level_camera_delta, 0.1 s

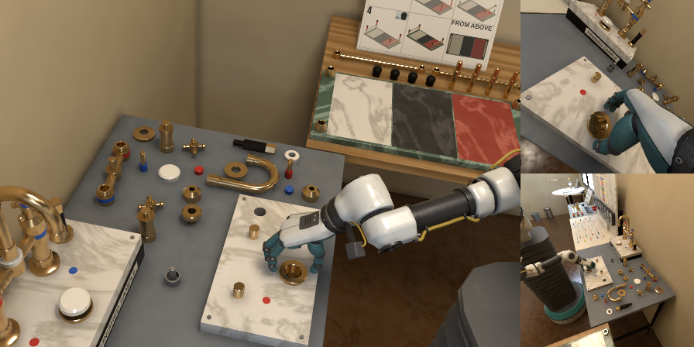R 140 882 677, 0 100 0, -100 0 9, 65, tips 15 7 125, 24 87 126, 6 87 125, -10 40 65, -22 39 59. Base. Camera 938, 6 69 73, 100 -8 0

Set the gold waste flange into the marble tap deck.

R499494500500500500499t500499500i500500500m500499500r500500500l500500500 B500500500
